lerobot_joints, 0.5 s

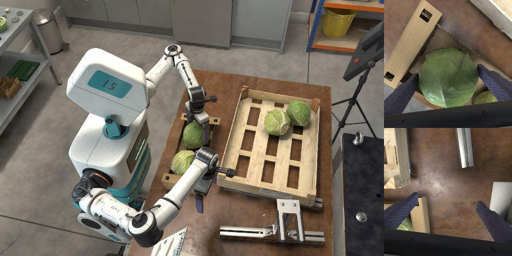R joints 113 23 -97 96 -68 91 -101, 432 -68 945, 0 0 -100, -13 -99 0, 128. L joints 91 81 -85 139 94 -93 105, 295 300 843, 0 0 -100, 74 -67 0, 125. Torso joints 255. Base. Camera 593 -701 2170, -19 60 -78, 96 27 -4
{"right_j1.pos": 113.4, "right_j2.pos": 23.4, "right_j3.pos": -96.8, "right_j4.pos": 95.8, "right_j5.pos": -68.2, "right_j6.pos": 90.7, "right_j7.pos": -101.3, "right_grip.pos": 100, "left_j1.pos": 90.8, "left_j2.pos": 80.9, "left_j3.pos": -85.4, "left_j4.pos": 138.6, "left_j5.pos": 94.1, "left_j6.pos": -93.3, "left_j7.pos": 105.4, "left_grip.pos": 98, "t1.pos": 254.9, "forward.pos": 0.0, "left.pos": 0.0, "turn_left.pos": 0.0}

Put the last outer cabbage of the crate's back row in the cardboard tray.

{"right_j1.pos": 113.4, "right_j2.pos": 23.4, "right_j3.pos": -96.8, "right_j4.pos": 95.8, "right_j5.pos": -68.2, "right_j6.pos": 90.7, "right_j7.pos": -101.3, "right_grip.pos": 100, "left_j1.pos": 92.3, "left_j2.pos": 80.7, "left_j3.pos": -83.7, "left_j4.pos": 138.5, "left_j5.pos": 96.6, "left_j6.pos": -95.2, "left_j7.pos": 105.7, "left_grip.pos": 100, "t1.pos": 254.5, "forward.pos": 0.1, "left.pos": 0.0, "turn_left.pos": 0.0}
